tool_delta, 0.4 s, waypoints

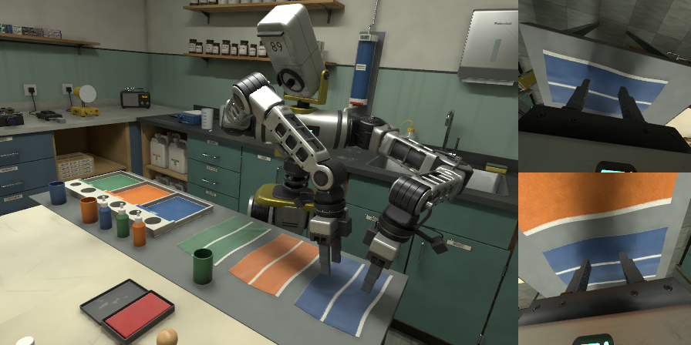R 195 419 645, 14 98 -10, 56 0 83, 52. L 272 419 592, -14 98 10, -57 0 -82, 52. Base. Camera 466, 2 31 95, 100 -7 0

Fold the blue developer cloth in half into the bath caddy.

R507497531500500502500 L503503531500500501500 B500500500
